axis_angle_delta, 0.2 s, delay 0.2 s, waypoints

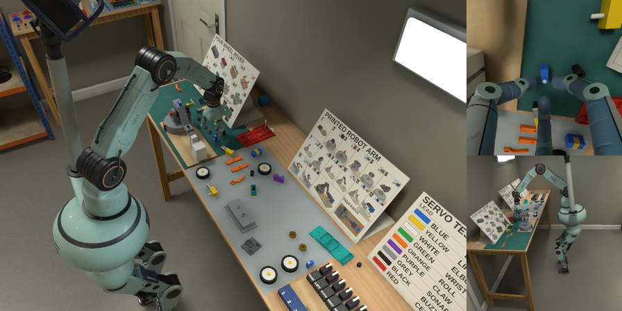R 485 210 908, 0 0 -100, 95 -32 0, 23, tips 0 -20 146, 17 10 147, -17 10 146. Base. Camera -54 -954 2008, 34 63 -70, 88 -48 -1

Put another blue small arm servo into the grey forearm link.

position: 0.0 0.0 -2.9; gripper: 2.4; thumb: 0.0 0.1 0.0; index: -0.1 0.0 -0.1; middle: 0.0 0.0 0.0
base: 0.1 0.0 0.0
